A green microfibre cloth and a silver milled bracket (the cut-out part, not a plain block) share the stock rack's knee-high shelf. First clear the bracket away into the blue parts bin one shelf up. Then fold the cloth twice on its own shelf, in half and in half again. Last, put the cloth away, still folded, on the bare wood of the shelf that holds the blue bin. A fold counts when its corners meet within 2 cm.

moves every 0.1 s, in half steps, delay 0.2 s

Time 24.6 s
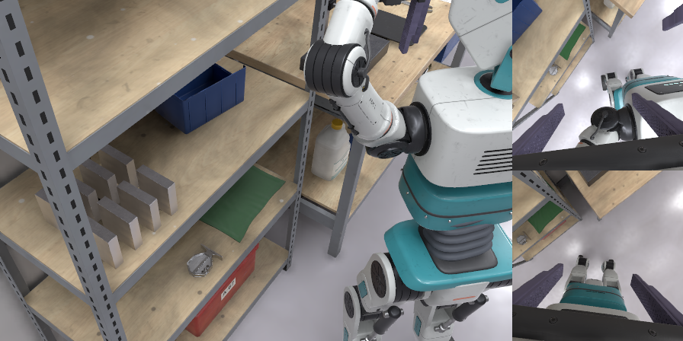C546 R617668531500600500598500517128e691615521 L565651488500600500598500517128e534620429

hold
L499502503500498500500
L497512512502492495500
L496530530505482487500
L495550548505472478500e459526507
L498566560507464471500e445536514
L507580569505456463500e437546515
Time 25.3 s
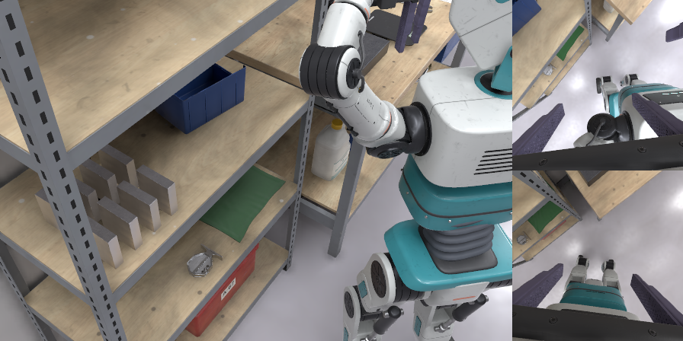C546 R617668531500600500598500517128e691615521 L564657494509600504595490530128e530623430

L518592573501450458500e435554516
L531598569497448453500e434564519
L548594562493448450500e435570521
L560586550489452452500e441572520
L567572536486458454500e450570520
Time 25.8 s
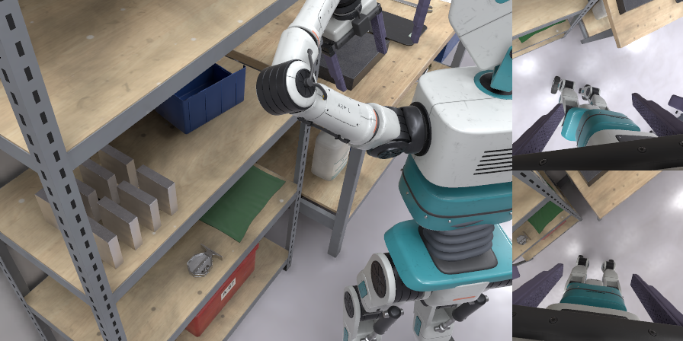C546 R617668531500600500598500517128e691615521 L570682512544589514562459567128e512637435

L567556522486466458500e460564518
L560538512486474465500e469554514
L546524505490482474500e481540511
L528512503495490485500e489524505
L511504500498496495500
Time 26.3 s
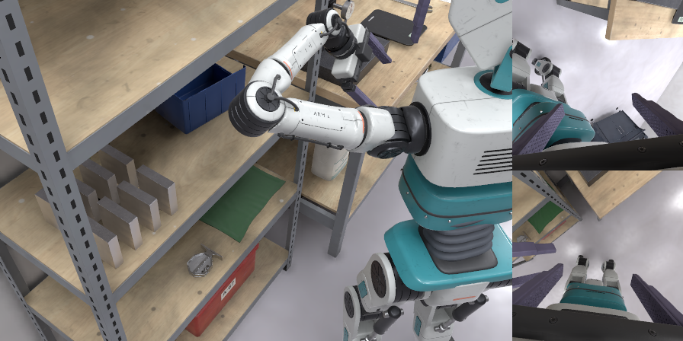C546 R617668531500600500598500517128e691615521 L586696518568571520523454586128e503652440

L502500499
hold
hold
L501500502499500498500
L510498502495498489500
L525492506487492475500
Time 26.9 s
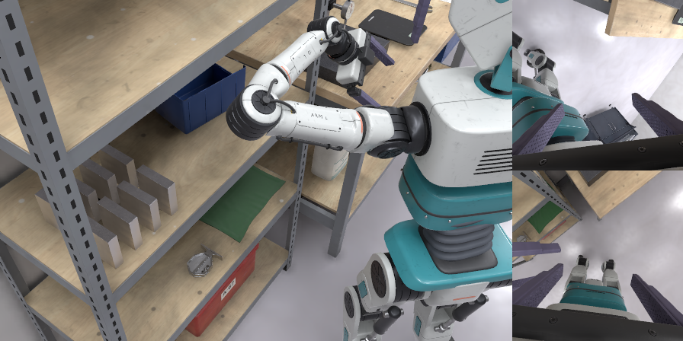C546 R617668531500600500598500517128e691615521 L587696518569569520520454587128e502653440

L540484511476484461500
L550476519465478446500
L551470530454472431500
L541470547439464422500e480578529
L525476565425458415500
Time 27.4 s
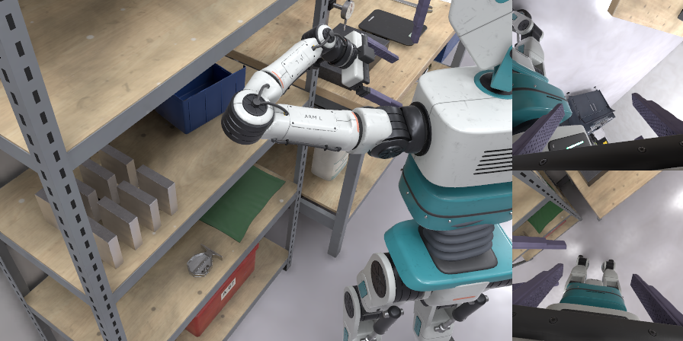C546 R617668531500600500598500517128e691615521 L597692521587545518494472596128e497665446

L506496581412454412500
L488526591402452413500
L477566589390454416500
L475608577384458418500
L482642552383462425500
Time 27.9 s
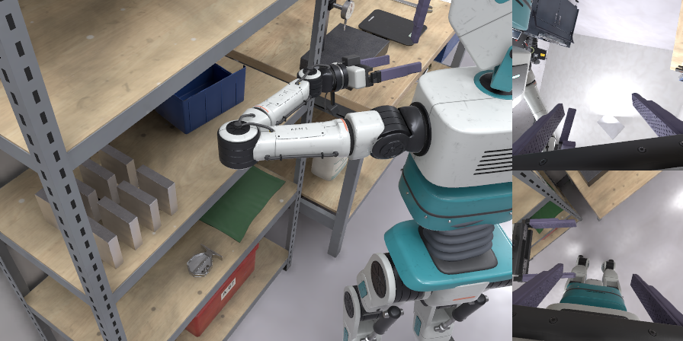C546 R617668531500600500598500517128e691615521 L599693541589493544470564571128e496693450

L496660521386468433500
L514660492394476440500
L530648469405482449500
L537624455419488457500
L536592453437492467500
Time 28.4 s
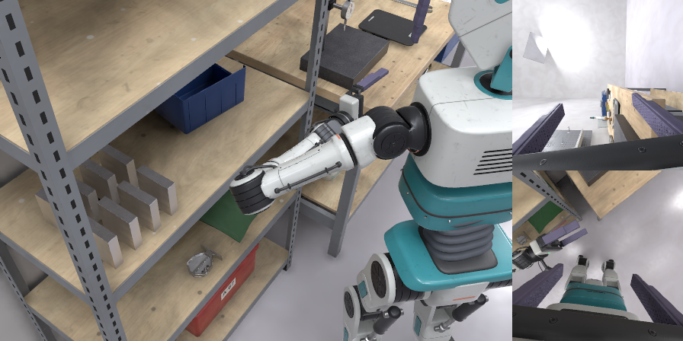C546 R617668531500600500598500517128e691615521 L598732548568504573523594473128e507718440

L529562463455496478500
L519534478475498489500
hold
hold
L500498500
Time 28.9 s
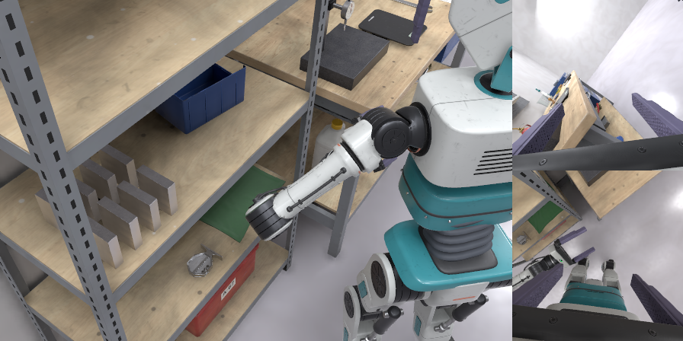C546 R617668531500600500598500517128e691615521 L606751539566521572545565440128e513724434

hold
L498502501497500499500
L487512506493494499500
L476522511487486499500
L466532513481478497500
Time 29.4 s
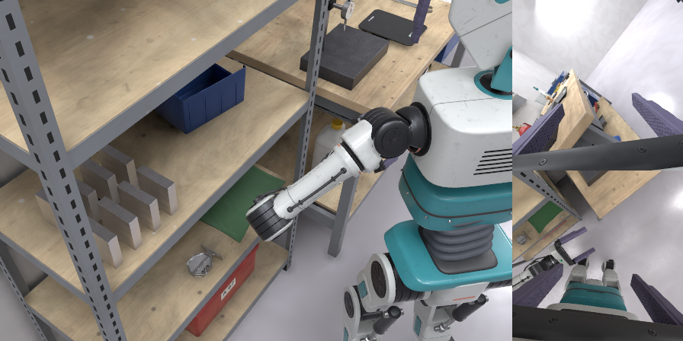C546 R617668531500600500598500517128e691615521 L605752539565522572546564439128e514724433

L460538514477474497500
L456544515474472496500
L455544516474472496500e569538463
L456544515474472496500
L456544513472472497500
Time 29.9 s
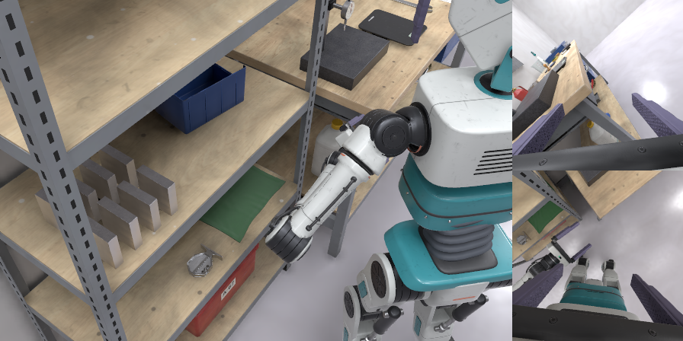C546 R617668531500600500598500517128e691615521 L594762543549536579562549439128e527733423

L455544512473472499500
L454544510475472498500
L452546506476470495500
L451546502478470495500
L448544497478470495500
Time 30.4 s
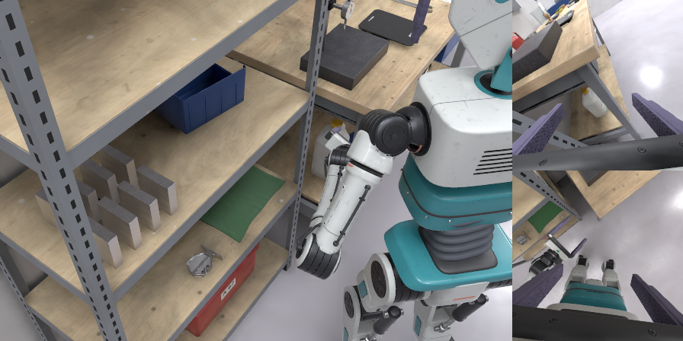C546 R617668531500600500598500517128e691615521 L582774546529554579579532448128e544742420

L446546492478468495500
L443548486480468494500
L443548482481468493500
L441548476483466492500
L439546472484466494500e551506490
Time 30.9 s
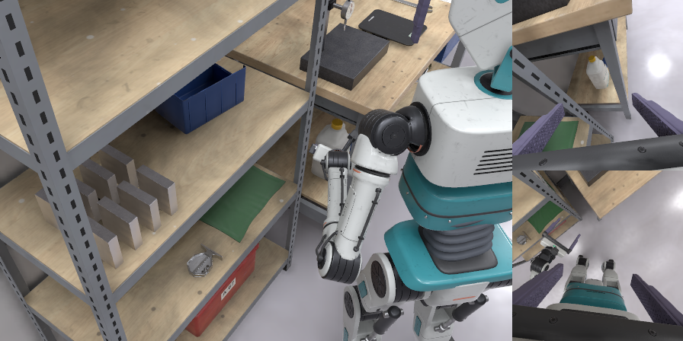C546 R617668531500600500598500517128e691615521 L567787543511568573593518469128e555745419

L441548472484466494500
L441548472483466492500
L439548472485466491500
L440546470486466493500
L440546470484466494500
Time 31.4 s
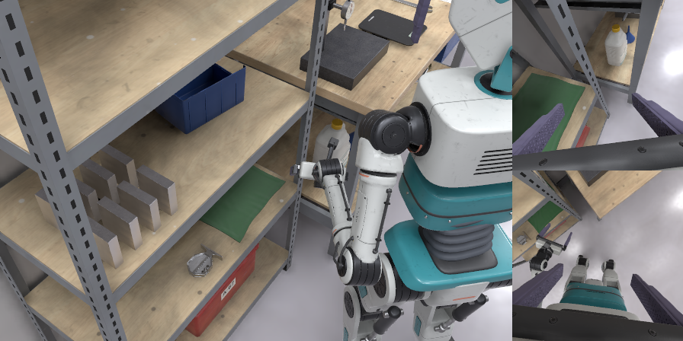C546 R617668531500600500598500517128e691615521 L550800535495578563600508498128e566747418

L440548468484466494500
L433548464486466493500
L428546458486466493500
L421544452489464494500
L416544446491466495500
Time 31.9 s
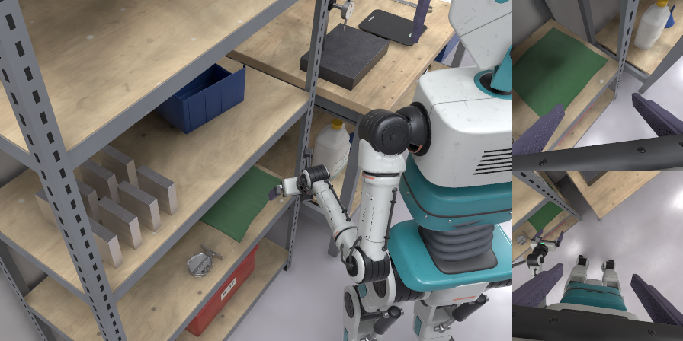C546 R617668531500600500598500517128e691615521 L533813525483586548596502529128e571749422

L414540440495468498500
L413536438497470499500
L412532436500472500500
L412528436501474502500
L414528436501476502500
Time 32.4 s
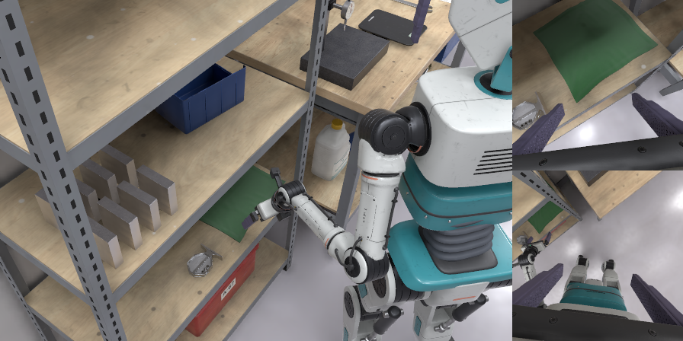C546 R617668531500600500598500517128e691615521 L510824509473588538583501556128e569749422

L414528436503476503500
L413526434503474503500
L414526436501474502500
L418524440501478502500
L428522447501480502500
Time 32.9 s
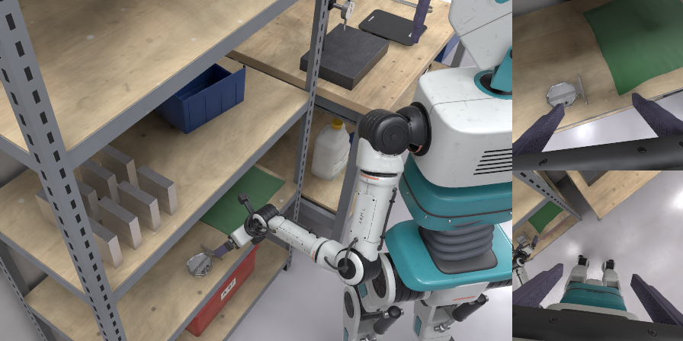C546 R617668531500600500598500517128e691615521 L486831491464587533567500574128e563748420

L446518458501484502500
L464512473501490502500e492504510
L483504486500494500500
hold
L500500500
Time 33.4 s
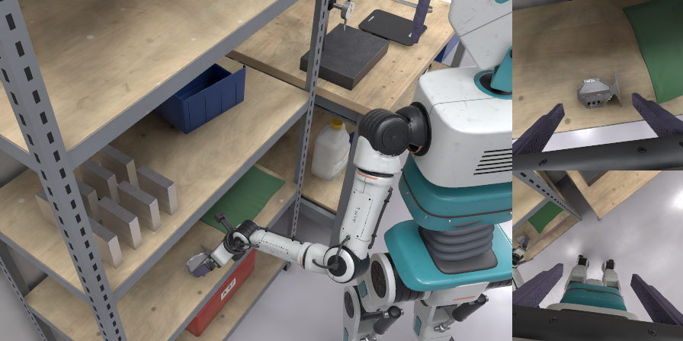C546 R617668531500600500598500517128e691615521 L474835481459587529558500582128e558748422

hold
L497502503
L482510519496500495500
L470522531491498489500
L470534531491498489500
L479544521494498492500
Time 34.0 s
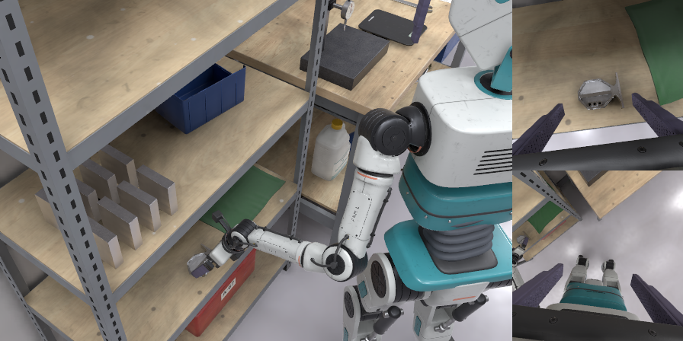C546 R617668531500600500598500517128e691615521 L471837484461588527557500582128e552749428

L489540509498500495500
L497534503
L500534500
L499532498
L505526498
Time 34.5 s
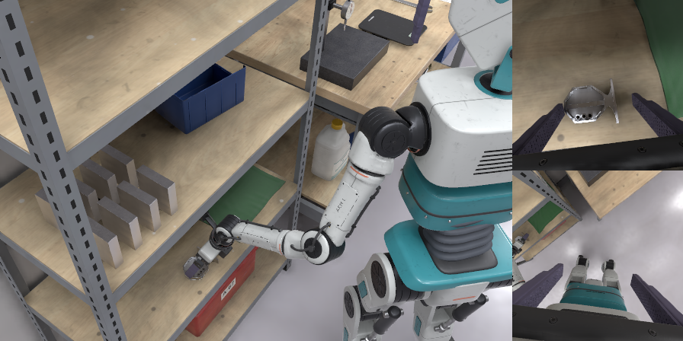C546 R617668531500600500598500517128e691615521 L467847488467591523557500582128e545750437

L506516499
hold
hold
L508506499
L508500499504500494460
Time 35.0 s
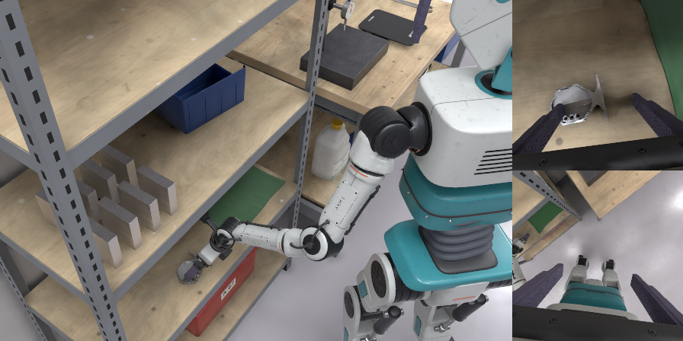C546 R618668531500600500598500517128e691615521 L466849488464591522556503582128e545751438

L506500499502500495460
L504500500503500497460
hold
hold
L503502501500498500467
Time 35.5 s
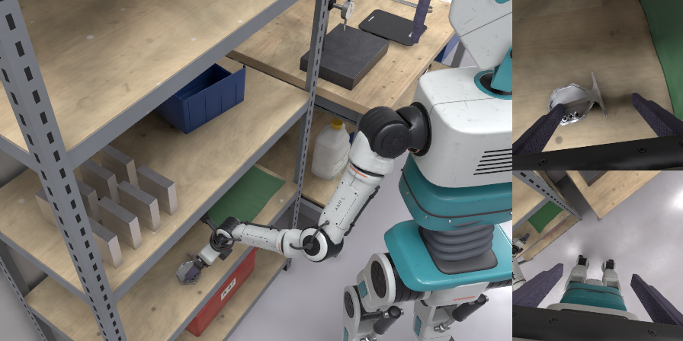C546 R617668531500600500598500517128e691615521 L467849487466591523557501582124e545750437

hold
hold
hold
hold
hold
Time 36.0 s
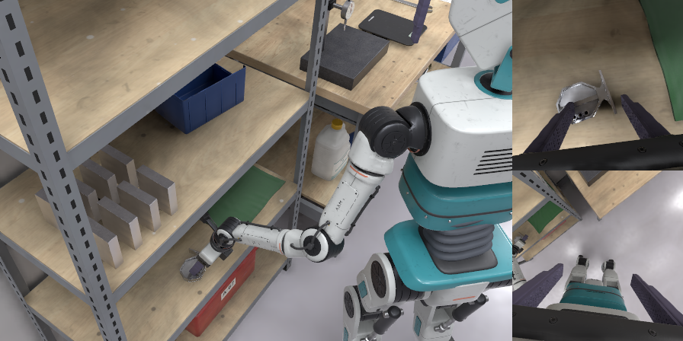C546 R617668531500600500598500517128e691615521 L467849487466591522556501583083e546750437

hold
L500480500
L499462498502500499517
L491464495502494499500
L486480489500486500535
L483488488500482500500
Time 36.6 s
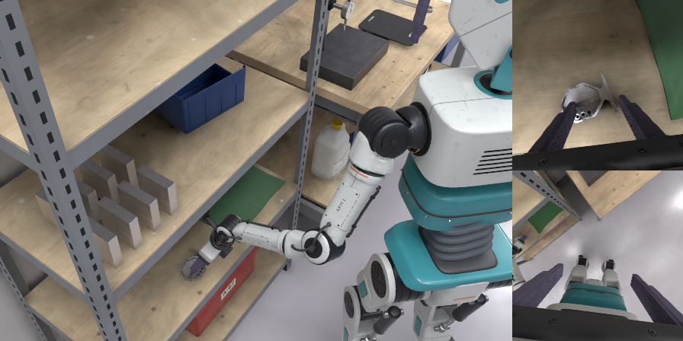C546 R617668531500600500598500517128e691615521 L467844487466591523556500583080e547750434

L483492488500480500540
L486494489500482500531
L489498490500486500500
L492498493
hold
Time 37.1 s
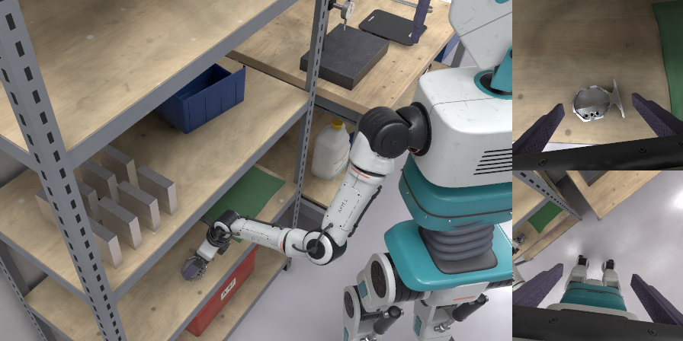C546 R617668531500600500598500517128e691615521 L463841484463591517541500591128e548751436

hold
hold
L500514504500494500500
L499526507500490500500
L498528505500492500500
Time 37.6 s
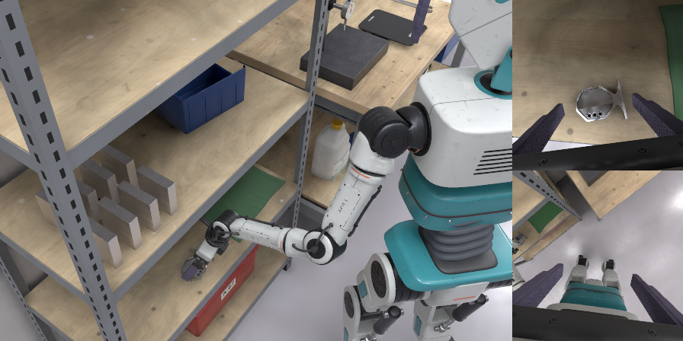C546 R617668531500600500598500517128e691615521 L462842483462591516538500592128e547751438

L499528503500496500500
L498530501
L500530500
L500518500
hold
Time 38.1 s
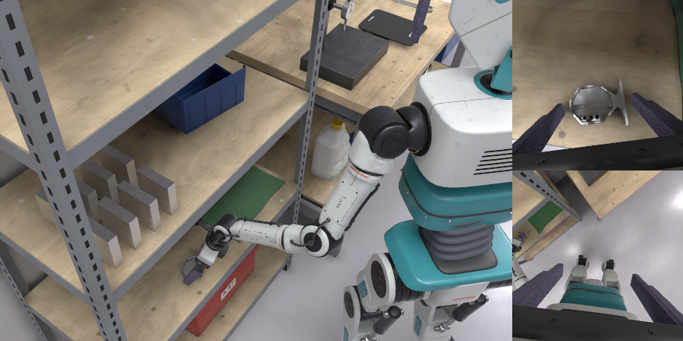C546 R617668531500600500598500517128e691615521 L462850484462591514535500594128e546752443

L500500500
hold
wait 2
L500506500
L500510500
hold
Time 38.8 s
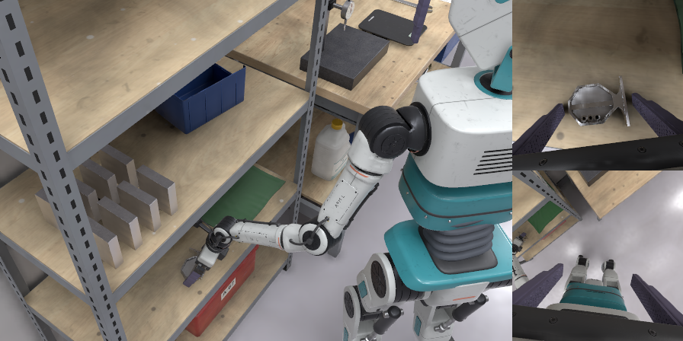C546 R617668531500600500598500517128e691615521 L462851484462591514535500594128e545752444

hold
hold
L500502500
L500500500500500500460
L500498500500500500460
L500498500500500500460
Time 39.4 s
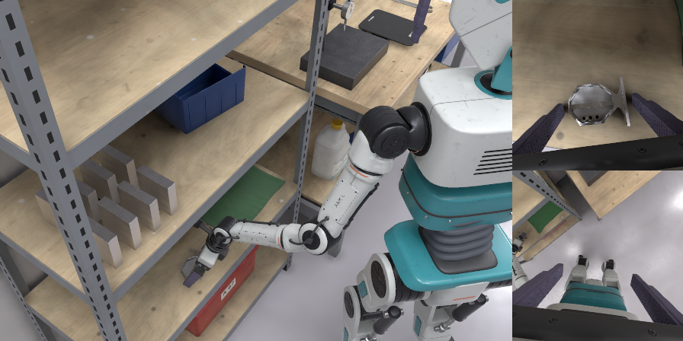C546 R617668531500600500598500517128e691615521 L462851484462591514535500594128e545752444

hold
L500500500500500500473
hold
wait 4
L507476497
L517452490498504496500
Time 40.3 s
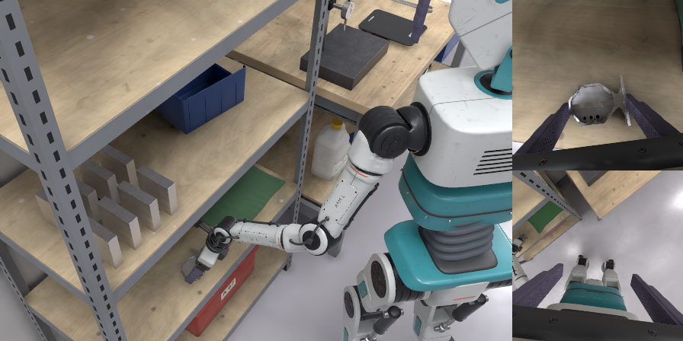C546 R617668531500600500598500517128e691615521 L462851484462591514535500594103e546752444

L534436478496512495500
L554434469493518494500
L570438460492522493500
L575442457491526491500
L575436462491524491500
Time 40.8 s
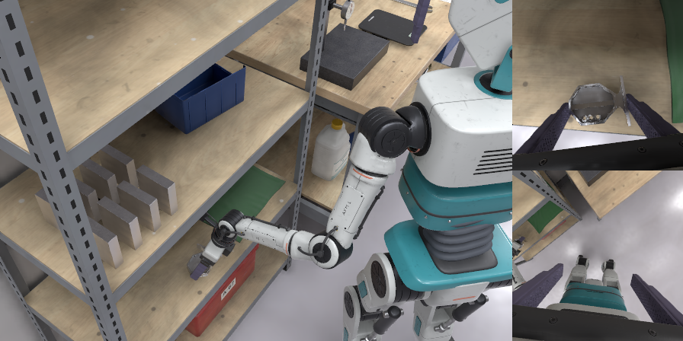C546 R617668531500600500598500517128e691615521 L471837479466593514543503590103e554749427

L570428471493522490500
L563420480494518492500
L557414485496514491500
L551408490498512490500
L545406497498510490500
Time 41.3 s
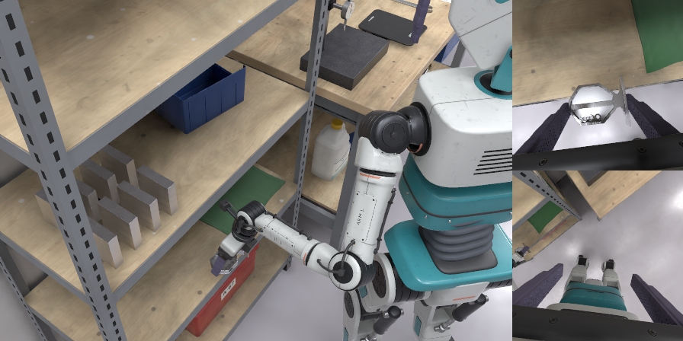C546 R617668531500600500598500517128e691615521 L490817471476596513561504579103e561740409

L539402500498510490500
L538402501500510491500
L534400502503510492500
L532400503501512493500
L527398506502514495500
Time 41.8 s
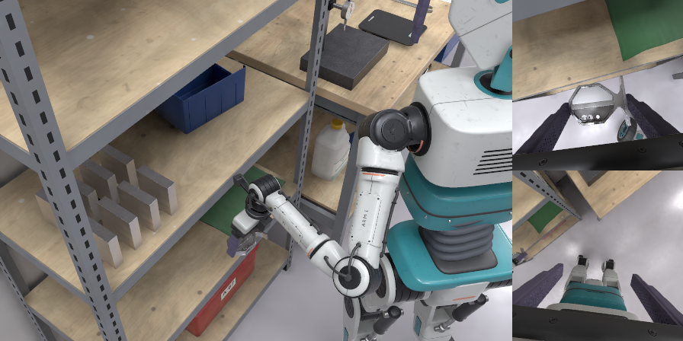C546 R617668531500600500598500517128e691615521 L502791470485598514568500573103e559732401

L520396506505518498500
L514396507508522499500
L509396509510526502500
L500396520513526505500
L494398531517526508500
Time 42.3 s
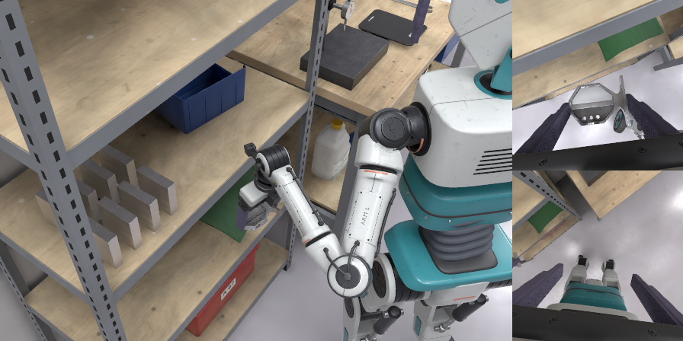C546 R617668531500600500598500517128e691615521 L508763471490597521579495561103e551725398

L490402546520522511500
L488406560523516512500
L484410571525510513500
L484416575525506513500
L483420578526504514500
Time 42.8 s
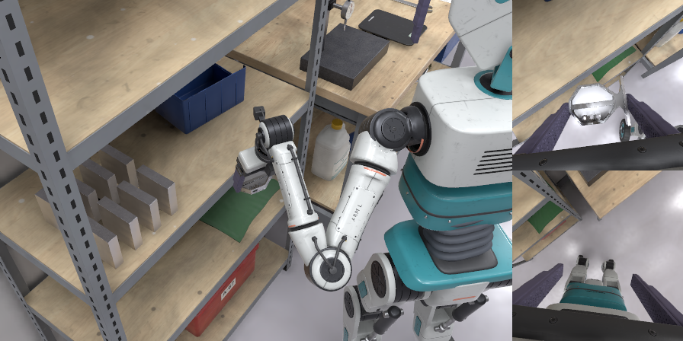C546 R617668531500600500598500517128e691615521 L506737482487591539590495544103e536722404

L482422583528502514500
L483424584528500514500
L483428584526500514500
L485434579524498513500
L486442572523498512500
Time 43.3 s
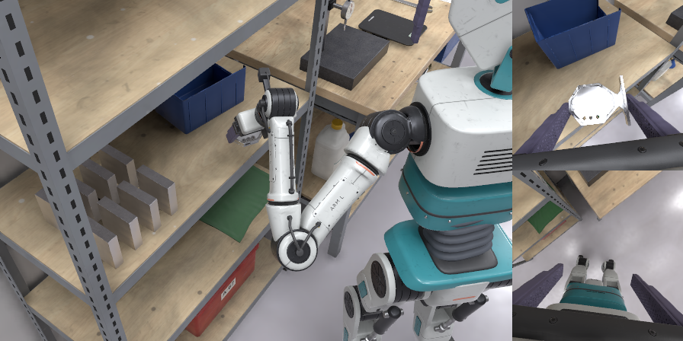C546 R617668531500600500598500517128e691615521 L501716504477577559591496541103e520718415

L490454555519498509500
L492470536512498508500
L496484520506498504500
hold
hold
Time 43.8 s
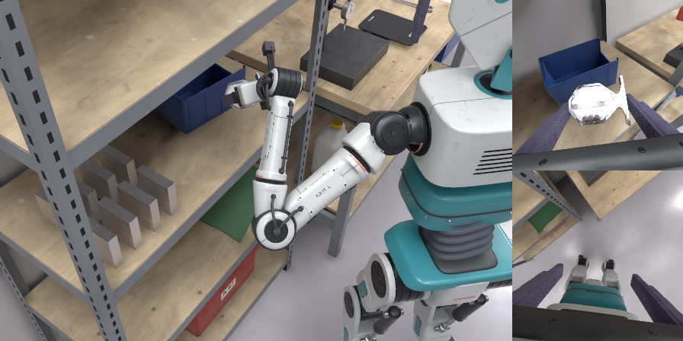C546 R617668531500600500598500517128e691615521 L498703519469565570591499542103e513714421

hold
hold
L483500521503494503500
L462498543507486506500
L447496563510480508500
L438496576513476509500
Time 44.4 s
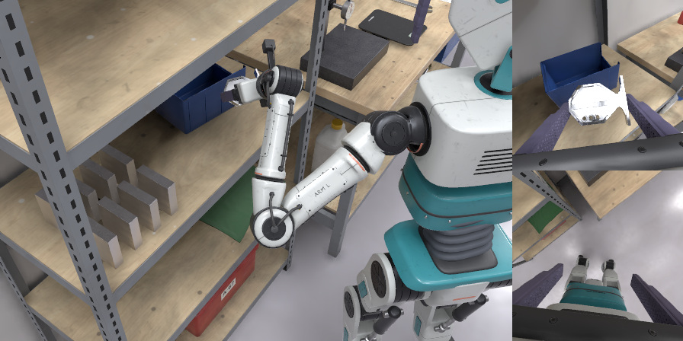C546 R617668531500600500598500517128e691615521 L495703523466563570589499545103e511712422

L430496584513476509500
L429498585510476508500e458434548
L429502580507478506500
L430512578503482503500
L436528568495490494500
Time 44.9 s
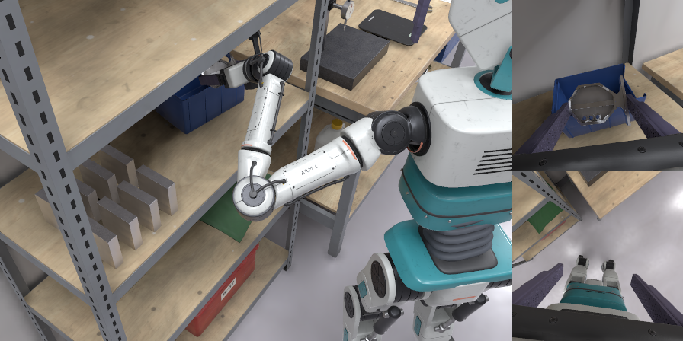C546 R617668531500600500598500517128e691615521 L477703544446554565577500563103e501697434

L446544555486496484500
L466552537479498479500
L484556523474498477500
L495558513473498475500
L500560509473498475500
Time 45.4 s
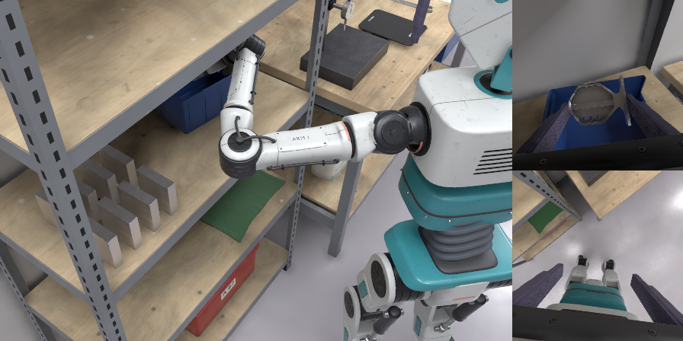C546 R617668531500600500598500517128e691615521 L463713558449567554572499569103e495680449

L501564508474498477500
L501568508476498480500
L499560507482498484500
L499550507487500486500e507476545
L498542505489500490500e509476540
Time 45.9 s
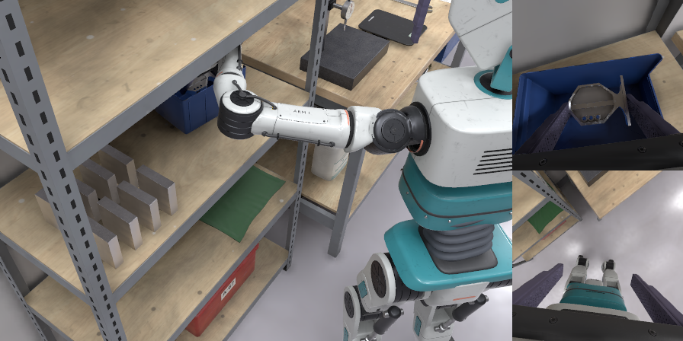C546 R617668531500600500598500517128e691615521 L463731561465587535571500570103e496669464

L498536505492500493500e508480533
L497532503495500494500e507486530
L497528503496500495500e506492524
L498516501497500497500
L500504500
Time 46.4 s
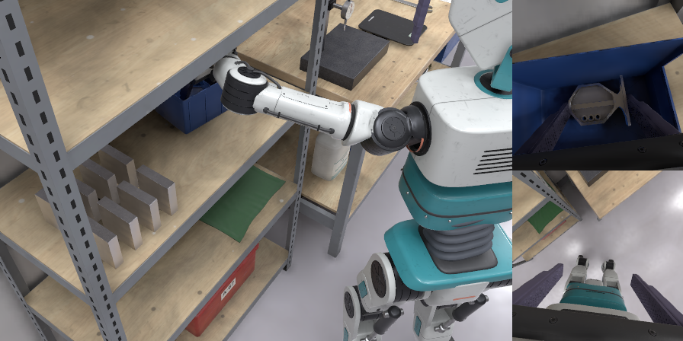C546 R617668531500600500598500517128e691615521 L462742562473593527571500571103e498664473

hold
hold
L502502499500500500515
hold
hold
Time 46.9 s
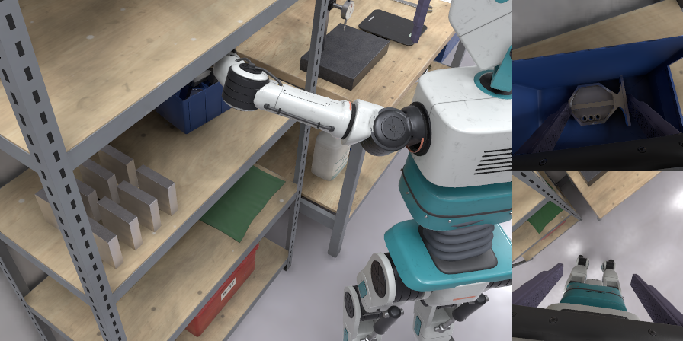C546 R617668531500600500598500517128e691615521 L462743563474593527571500571103e498665474

L499502498497500499500
hold
hold
L500484500502502504500
L501460497506504508500
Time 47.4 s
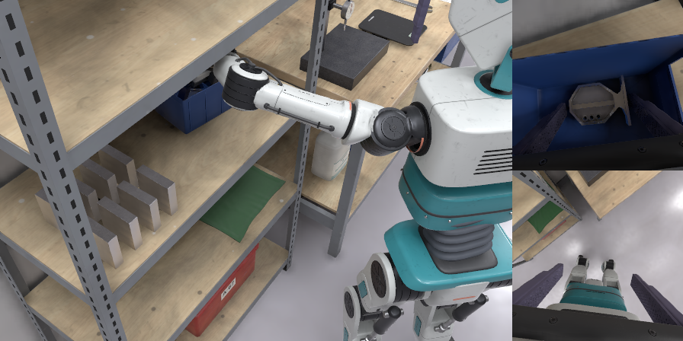C546 R617668531500600500598500517128e691615521 L462743562474593526571500571118e498665474

L501436493513506514500
L501420487520508520500
L502418484525508522500
L503426481529508520500
L507436477529510520500
